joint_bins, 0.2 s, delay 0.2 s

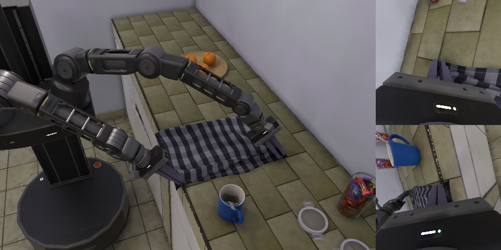R joints -47 82 4 55 0 12 53, 514 452 27, 30 68 -67, -5 -69 -72, 2. L joints 52 56 -2 40 -15 28 -53, 528 847 28, 38 52 -76, 3 -83 -55, 10. Torso joints 570. Camera 1091 252 879, -67 26 -70, 35 94 2

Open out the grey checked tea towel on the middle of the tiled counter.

127 127 128 128 128 129 128 65 128 128 128 128 128 129 128 69 128
